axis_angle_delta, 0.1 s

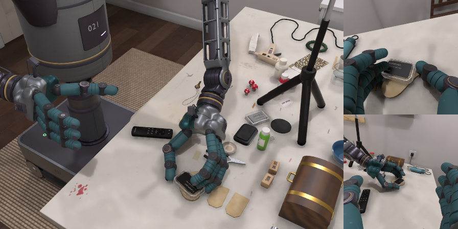R 489 -388 230, 97 24 -7, 25 -96 15, 202, tips 0 -119 232, 37 116 235, 0 116 235, -37 116 235. L 771 -321 37, 17 -89 -43, -97 -7 -24, 72, tips 0 55 232, 37 -45 234, 0 -45 234, -37 -62 235. Camera 1062 -889 890, -38 62 -68, 85 52 0

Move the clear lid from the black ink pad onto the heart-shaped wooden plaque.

right position: 0.0 0.0 0.0; rotation: -0.66 -0.75 -0.06 0.1
left position: 0.0 0.0 0.0; rotation: 0.42 -0.91 -0.07 0.1; gripper: 6.8; thumb: 0.0 -0.3 0.0; index: 0.0 0.0 0.0; middle: 0.0 0.0 0.0; ring: 0.0 0.5 0.0
